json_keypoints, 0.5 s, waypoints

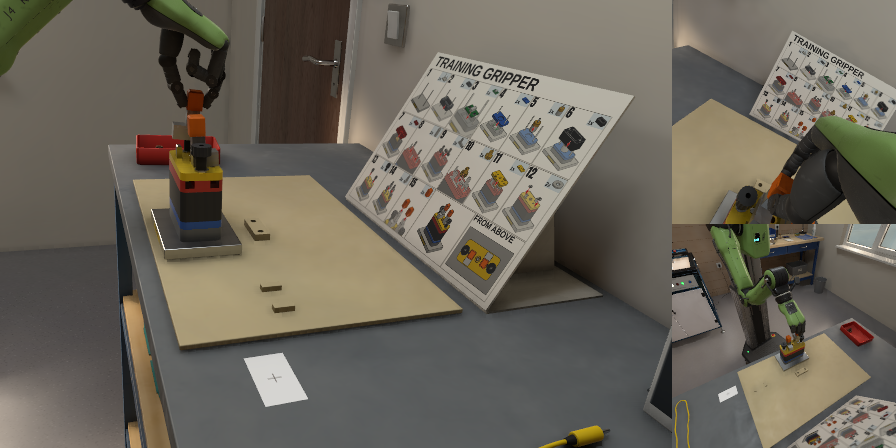R 585 -178 197, 3 12 -99, 96 -27 -1, 6, tips 17 33 124, 16 63 125, 7 45 62, -11 43 55. Base. Camera 258 -916 340, 58 73 -36, 80 -59 9
{"arm": {"points": [581.1, -192.7, 316.3, 572.3, -174.2, 197.4, 597.1, -181.2, 197.3], "thumb": [16.6, 33.4, 124.1], "index": [15.8, 63.4, 124.9], "middle": [6.9, 44.9, 62.3], "ring": [-10.5, 43.4, 55.4]}, "base": [0.0, 0.0, 0.000]}

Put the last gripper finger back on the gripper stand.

{"arm": {"points": [582.9, -190.6, 311.5, 575.6, -175.3, 192.2, 595.0, -180.2, 192.1], "thumb": [16.6, 44.4, 121.1], "index": [17.5, 51.3, 121.2], "ring": [-10.5, 43.0, 55.7]}, "base": [0.2, 0.0, 0.000]}
